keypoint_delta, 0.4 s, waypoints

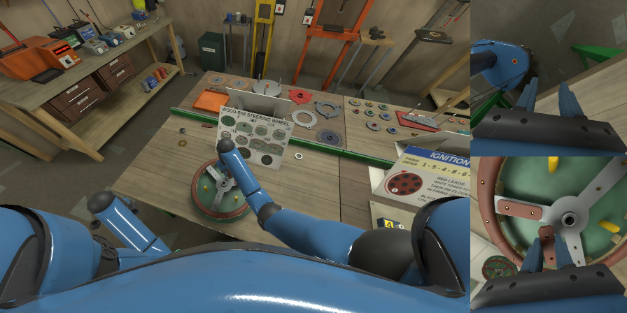R -37 746 394, 1 100 0, -84 1 -54, 25. L -445 746 164, 0 100 0, -49 0 87, 40. Base. Camera 848, 0 83 55, 100 0 0

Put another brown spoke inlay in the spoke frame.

R426507514476500489521500512 L500500500 B500500500
